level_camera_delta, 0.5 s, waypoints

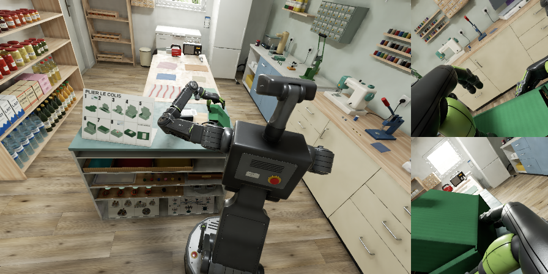R 259 786 1011, -84 22 50, 49 -11 87, 96, tips 15 -12 123, 21 103 125, 4 106 126, -13 107 122, -28 104 102. L 154 641 1087, 41 91 5, -91 41 -10, 73, tips 14 -2 124, 24 -91 125, 6 -91 125, -10 -40 66, -22 -39 60. Base. Camera 1701, 8 63 77, 99 -12 0

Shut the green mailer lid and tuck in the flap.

R500500500500500500499t500500500i500503498m500500500r500499500l500500500 L499538501500500502501t502500500i500500500m500499500r500500500l500500500 B500500500
